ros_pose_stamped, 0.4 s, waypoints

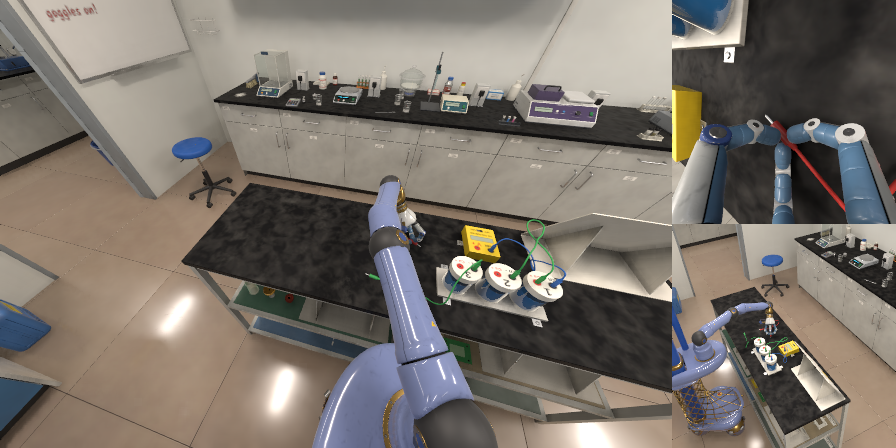R 630 19 6, -24 -52 -82, 34 75 -57, 10, tips 0 -13 132, 12 6 133, -12 5 132. Base. Head 15 47. Camera 17 172 704, 66 18 -73, 26 -97 0
pose: {position: {x: 0.6304, y: 0.0192, z: 0.0063}, orientation: {x: -0.201, y: -0.932, z: 0.294, w: 0.065}}
gripper: {position: 0.0102}
thumb: {thumb_x: 0.0000, thumb_y: -0.0130, thumb_z: 0.1318}
index: {index_x: 0.0122, index_y: 0.0055, index_z: 0.1329}
middle: {middle_x: -0.0117, middle_y: 0.0054, middle_z: 0.1324}
base: {forward: 0.0000, left: 0.0000, turn_left: 0.000}
head: {pan: 0.260, tilt: 0.821}

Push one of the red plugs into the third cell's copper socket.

pose: {position: {x: 0.6298, y: 0.0180, z: 0.0101}, orientation: {x: -0.201, y: -0.932, z: 0.295, w: 0.066}}
gripper: {position: 0.0000}
thumb: {thumb_x: 0.0000, thumb_y: -0.0090, thumb_z: 0.1299}
index: {index_x: 0.0042, index_y: 0.0026, index_z: 0.1277}
middle: {middle_x: -0.0037, middle_y: 0.0023, middle_z: 0.1273}
base: {forward: -0.0003, left: 0.0001, turn_left: 0.000}
head: {pan: 0.259, tilt: 0.821}
